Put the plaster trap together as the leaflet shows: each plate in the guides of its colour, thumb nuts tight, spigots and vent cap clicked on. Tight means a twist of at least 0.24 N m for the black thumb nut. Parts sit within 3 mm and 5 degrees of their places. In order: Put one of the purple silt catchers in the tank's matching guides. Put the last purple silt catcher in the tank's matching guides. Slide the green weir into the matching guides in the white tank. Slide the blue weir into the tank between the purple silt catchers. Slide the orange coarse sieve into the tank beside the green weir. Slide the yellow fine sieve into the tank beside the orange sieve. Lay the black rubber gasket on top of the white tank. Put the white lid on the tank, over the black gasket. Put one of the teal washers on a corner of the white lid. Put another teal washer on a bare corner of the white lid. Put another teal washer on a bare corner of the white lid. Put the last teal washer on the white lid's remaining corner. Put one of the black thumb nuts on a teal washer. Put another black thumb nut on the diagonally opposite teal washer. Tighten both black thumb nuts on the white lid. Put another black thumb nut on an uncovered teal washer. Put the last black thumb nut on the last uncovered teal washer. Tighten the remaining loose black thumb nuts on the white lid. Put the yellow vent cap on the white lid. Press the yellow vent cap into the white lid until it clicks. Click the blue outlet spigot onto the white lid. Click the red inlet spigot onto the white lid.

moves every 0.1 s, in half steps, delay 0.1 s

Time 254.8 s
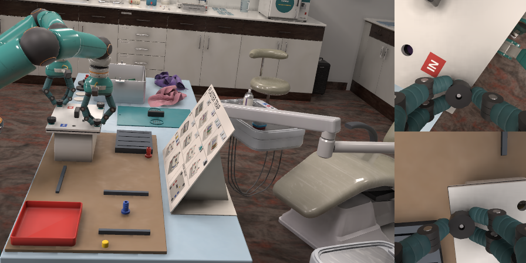C522 R433641616500600501401500512016t500482645i512517646m488515646e407569547 L392643653500600500408500461017t500518645i512484646m488484646e360588721

R502500496498612500500e475472517 L498500502498612502500
R500500496498604500500 L498500502498604502500
R500500498500566500500 L498500502500566500500
R502500498500524500500
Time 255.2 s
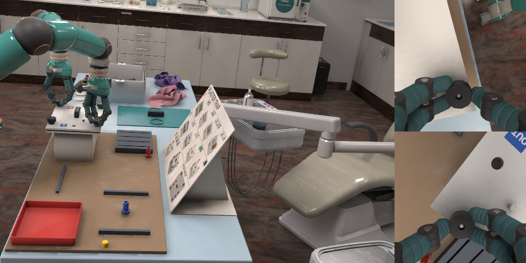C522 R433641615500600500437500578016t500482645i512517646m488515646e403564550 L392643654500600499407500536017t500518645i512484646m488484646e359589721

hold
L498500502500500502500
hold
hold
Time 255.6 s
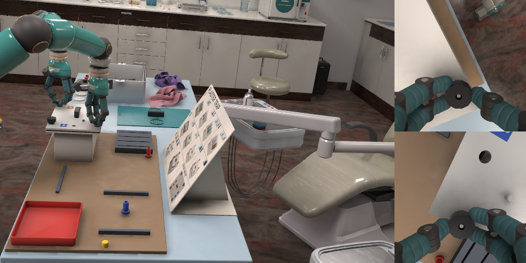C522 R433641615500600500441499581016t500482645i512517646m488515646e403564550 L392643654501600500408501540017t500518645i512484646m488484646e359589721

Rt500521491i500482493m500483493 Lt500478490i500518493m500518493
Rt500507497i500493498m500494498 Lt500492497i500506498m500506498
Rt500499500i500501500m500501500 Lt500501500i500499500m500499500
Rt500498500i500502500m500502500 Lt500502500i500498500m500498500
Rt500497500i500503500m500503500 Lt500503500i500498500m500498500
Rt500496500i500503500m500503500 Lt500504500i500497500m500497500
Rt500495501i500505500m500508500 Lt500505501i500494500m500494500
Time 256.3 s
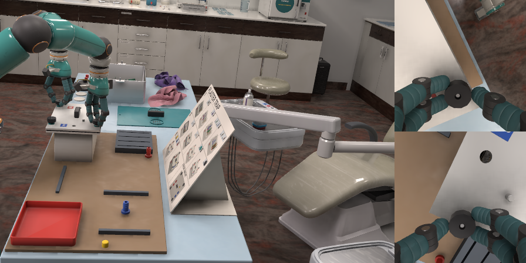C522 R433641615500600500441500581022t500480645i512520647m488518647e403564550 L392643654500600500408500540023t500521645i512481647m488481647e359589721

Ri500505500 Li500494500m500493500
R498500500i500503500m500504500 Li500496500m500496500
Rt500499500i500501500 Lt500501500i500499500m500499500
R500500500500492500500 L500500498500492500500
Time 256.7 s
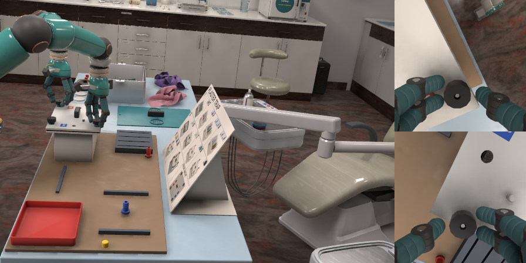C522 R433642615500600500441500580032t500475646i512525647m488525647e403564550 L392643654500600500408500540033t500525646i512475647m488475647e359589721

R500500500500454500500 L500500498500454500500
R500500502500414500500 L500500498500414500500
R500500502500392500500 L500500498500392498500e496492498
R502500502500388500500 L500500500502388498500
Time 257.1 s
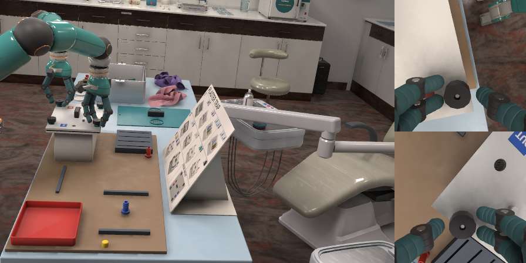C522 R433641615500600500412500548033t500475645i512525647m488525647e406568548 L392643653500600500400500498033t500525646i512475647m488475647e359588721

R500500500500390500500 L500498500502390500500
R500500500500390500500e515522491 L502500498500390500500e498492498
R500500502500390500500 L502500498500390500500
R498500502500388500500 L500500500500388500500
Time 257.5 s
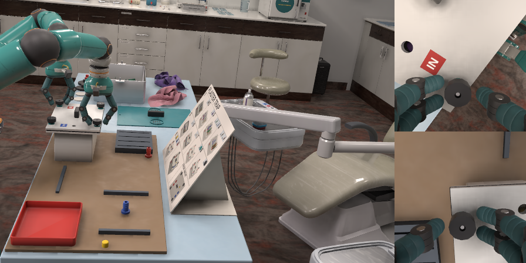C522 R433641615500600500402500478033t500475645i512525647m488525647e409572546 L392643653500600500426500432033t500525646i512475647m488475647e359587720

R500500502500390500500 L502500500500388500500
R500500502500390500500 L502500500502388498500e498490498
R498500502500388500500 L502500500502388498500
R498500500502388500500 L500500500500390500500
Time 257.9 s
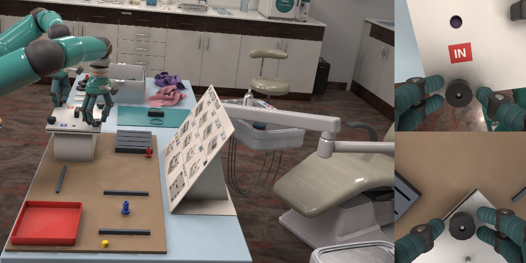C522 R433641616500600500450500413033t500475645i512525647m488525647e412577545 L393643653500600500500500400033t500525646i512475647m488475647e359586720

R498502500502388500500e510520495 L500502500500390500500e496492498
R500500500500390500500 L502500500500388500500
R498500500500390498500 L502498500500388500500
R498500500500388500500 L500500502502388500500
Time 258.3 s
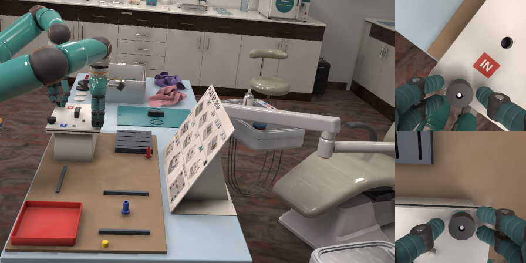C522 R433641616500600500530500405033t500475645i512525647m488525647e415582543 L393643653500600500573500432033t500525646i512475647m488475647e358584720

R500500498500388500500 L500500502502388500500e496492498
R500500498500388500500 L500500500500388500500
R498500500500390500500e504512496 L500498500500390498500
R498500500500390500500 L500500502502390500500
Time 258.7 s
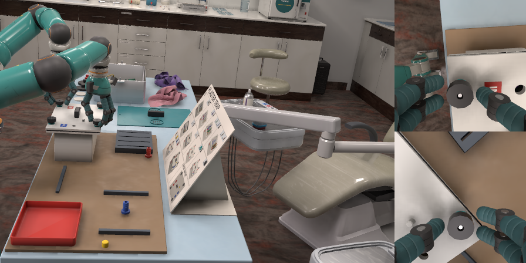C522 R433641616500600500594500467033t500475645i512525647m488525647e417587543 L393643653500600500598500519033t500525646i512475647m488475647e357583719

R500500500500388500500 L500500502500388500500
R500502498500396500500t500504500i500495500m500495500 L500500500500396500500t500496500i500505500m500505500e494492498
R500502498500436500500t500505500 L500500500500436500500t500495500m500506500
Rt500505500i500495500m500494500 L500500500500476500500t500495500i500505500
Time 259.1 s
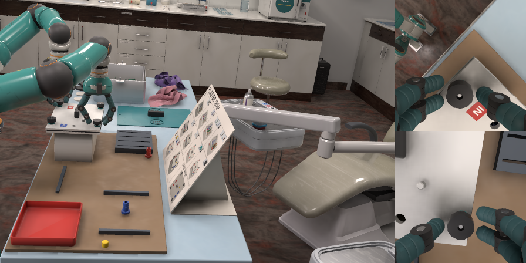C522 R432641615500600500593500536031t500475645i512524647m488524647e418590542 L393643654500600500562500578032t500525646i512476647m488476647e356582719

R500498500500496500500t500505500i500494500m500494500 Lt500495500i500505500m500506500
Rt500502500i500495500m500494500 Lt500499500i500505500m500506500
Rt500500499i500494500m500494500 Li500505500m500506500
R500500500500508500500t500502499i500499499m500498499 L500500500500508500500t500498499i500501499m500501499
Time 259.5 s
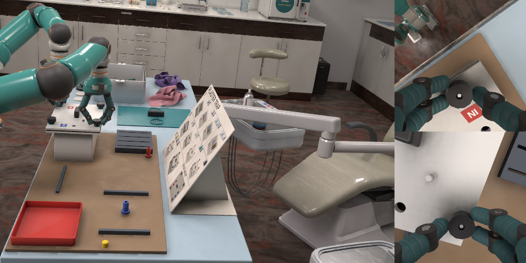C522 R432641615500600500589500546021t500480646i512518647m488518647e418591542 L393643654500600500554500584021t500520646i512482647m488482647e356582719

R500500502500546500500t500514495i500491496m500491496 L500500500500546500500t500486495i500509496m500509496
R500500502500588500500t500525489i500483493m500482492e494484500 L500500500500588500500t500475489i500517493m500517493
R500500502500608500500t500531484i500478490m500476489 L500500500500608500500t500469484i500523490m500523490
R500500502500610500500 L500500498500610500500m500522490
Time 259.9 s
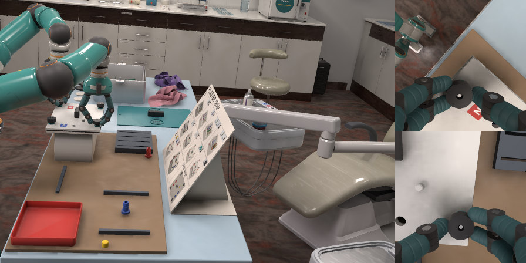C522 R432642615500600500599500514018t500481645i512515646m488517647e418589542 L393643654500600500579500562017t500518645i512484646m488484646e356583719

R500498500500612500500m500476489e492478502 L500500498500612500500m500522490e504502500
R502498502500612500500 L498500498500612500500
R502498502500612500500 L498498498500612500500
R502498500500610500500e490478501 L498498498498610502500
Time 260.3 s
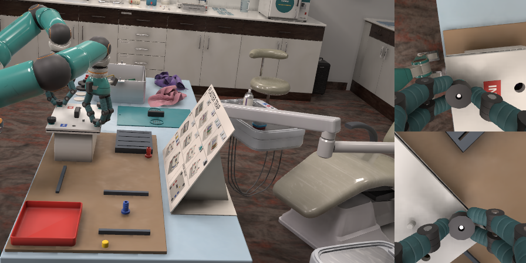C522 R433642616500600500571500429016t500482645i512515646m488517647e416584543 L393643653500600500597500474015t500517645i512484646m488485646e358584719

R502500500502612500500 L498500498498612502500
R502500500502612500500 L498500498500612500500e500500502
R502498500500610500500 L498500498500612500500
R502498500500612500500e486474507 L496498500498612500500
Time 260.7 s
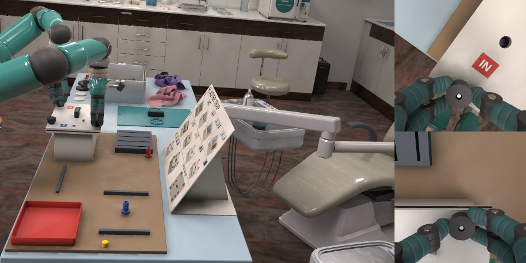C522 R433642616500600500496500400016t500482645i512515646m488517647e414580544 L393643653500600501547501412015t500517645i512484646m488485646e359585720

R502500500500612500500 L496498500498612500500
R502498500500612500500 L496500500500612500500e502506502
R502500500500612500500 L498500500500612502500
R502500500500612500500 L498500500500612502500
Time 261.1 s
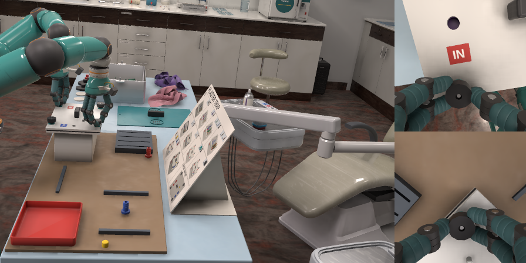C522 R433642616500600500431500428016t500482644i512515646m488517647e412576545 L393643653500600500476500403015t500517645i512484646m488485646e359587720

R502500500500610500500 L498500500498610500500e498502500
R502500500500610498500e479470511 L498500502498610500500
R500500500500610498500 L498500502498610502500
R500500500500612500500 L498500502500612502500
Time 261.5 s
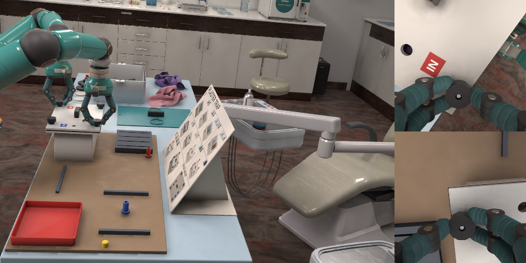C522 R433642615500600500401500512016t500483644i512515646m488517647e407569547 L392643653501600500408501461015t500517645i512484646m488485646e359588721

R502500498500612500500 L498500502500614502500
R502500498500604500500 L498500500500604500500
R502500500500566498500t500527486m500475488 L498500500500566500500
Lm500523489
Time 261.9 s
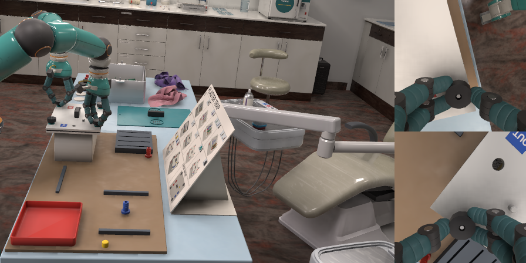C522 R433642615500600500432499574016t500483644i512515646m488517647e404566549 L392643654501600500404501530015t500517645i512484646m488485646e360589721

R502500500500504500500 L498500500500504502500
hold
hold
Rt500521491i500484494m500481492 Lt500479490i500517493m500518492
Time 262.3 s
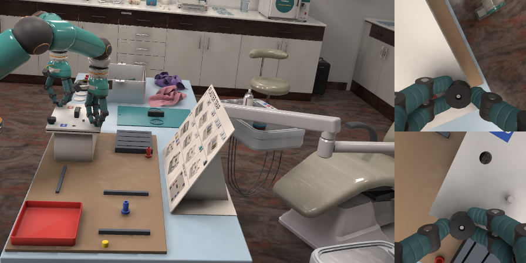C522 R433642615500600501441499581016t500483644i512515646m488517646e403565549 L392643654500600500408501540015t500517645i512484646m488485646e360590721

Rt500507497i500494498m500493498 Lt500492497i500506498m500506498
Rt500499500i500501500m500501500 Lt500501500i500499500m500499500
Rt500498500i500502500m500502500 Lt500502500i500498500m500498500
Rt500497500i500503500m500503500 L500500500t500503500i500498500m500498500
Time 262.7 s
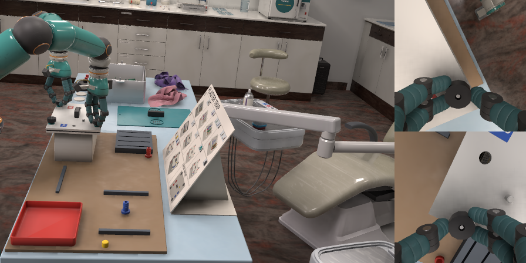C522 R433642615500600501441499581020t500480645i512517646m488519647e403565549 L392643654500600500408500540020t500519645i512482646m488482647e360590721

Rt500497500i500504500m500503500 Lt500504500i500497500m500497500
Rt500494500i500506500m500506500 Lt500506500i500494500m500493500
Rt500496501i500507500m500504500 Li500493500m500493499
Ri500504500 Li500496500m500495500
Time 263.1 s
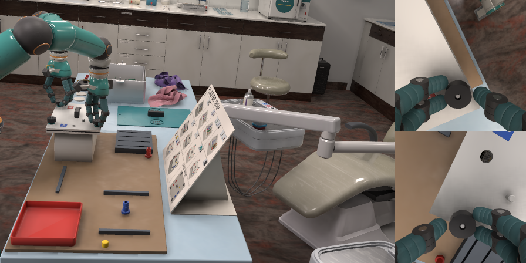C522 R433642615500600500441500581029t500476645i512522646m488523647e404565549 L392643654500600500408500540028t500523645i512478646m488478647e360590721

Lm500498500
R500500500500492500500 L500500500500492500500
R500500500500452500500 L500500500500452500500m500501500e496490496
R500500500500408500500e515518491 L500500498500408500500
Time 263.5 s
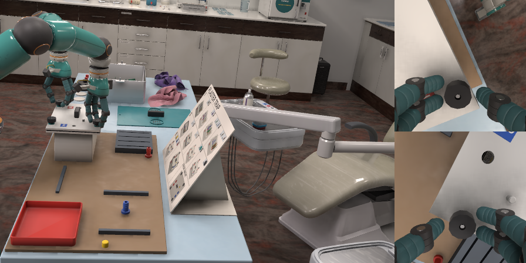C522 R433642615500600500435500576033t500475646i512525646m488524647e404565549 L392643654500600500406500534033t500525645i512475646m488475646e360590721

R500500500500388500500 L500498498500388500500
R500498502500384500500 L500498498500384500500
R502498502500384500500 L500500498502384498500e498490498
R500500502500382498500 L500500498502382500500
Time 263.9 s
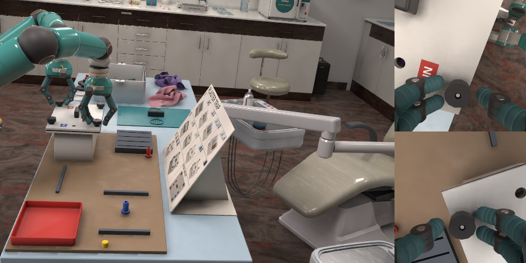C522 R433642615500600500400500505033t500475646i512525646m488524647e408570547 L392643653500600500411500454033t500525645i512475646m488475646e359588721

R500500502500382498500 L500498498500382500500
R500500502500384500500e514522495 L502500500500382500500e496492498
R500500502500382500500 L502500500502382498500
R498500502500382500500 L502500500502382498500
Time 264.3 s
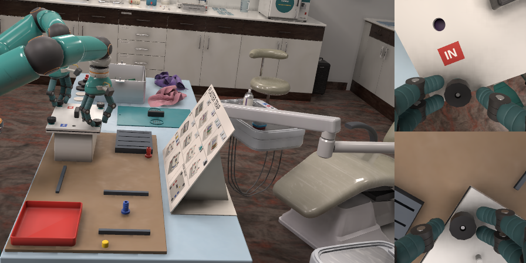C522 R433641616500600500432500426033t500475646i512525646m488524647e411576545 L392643653500600500479500402033t500525645i512475646m488475646e359586720

R498502500500384500500 L502500500500384500500
R498500500500384500500e510520497 L502500500500384500500e496490498
R498500500500384500500 L500500500500384500500
R498500500500382500500 L500500500500382500500
